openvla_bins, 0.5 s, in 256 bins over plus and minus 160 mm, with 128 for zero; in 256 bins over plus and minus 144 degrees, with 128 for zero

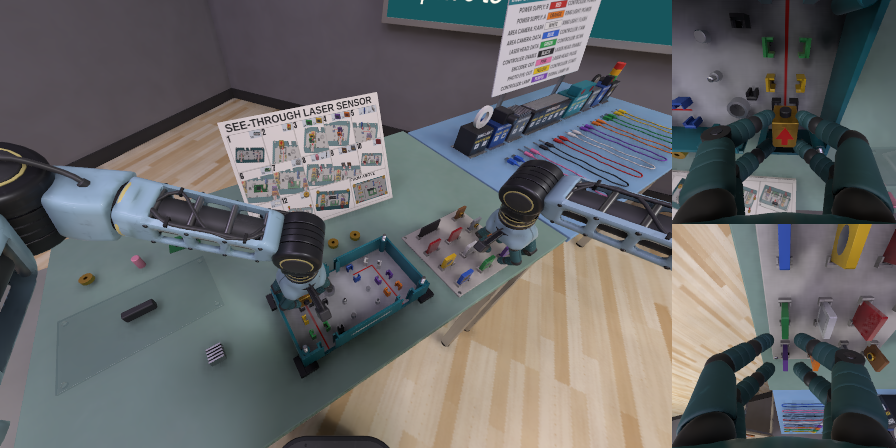R 374 57 599, 29 52 80, -50 -63 59, 20, tips 19 -18 131, 19 18 131, -19 18 131, -19 -18 131. L -70 140 549, -10 52 85, -86 38 -33, 19, tips 18 19 129, 19 -17 129, -19 -17 130, -19 18 130. Base. Head 0 47. Camera 548, 0 -68 -73

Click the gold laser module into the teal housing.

128 128 128 128 128 128 45 128 128 128 128 128 128 128 128 128 128 128 128 129 129 132 121 126 130 11 128 129 129 127 128 128 127 129 127 128 128 128 128 128 128 128 128
